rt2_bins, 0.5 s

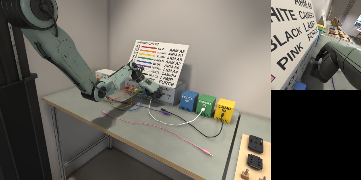R 380 617 43, 18 33 -93, 94 -34 6, 4, tips 23 39 129, 24 70 131, 8 54 75, -14 52 67. Base. Camera 514 -430 493, -24 90 -36, 96 27 4

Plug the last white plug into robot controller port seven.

0 130 132 128 128 128 128 255 128 128 128 128 128 128 128 128 128 128 128 128 128 128 128
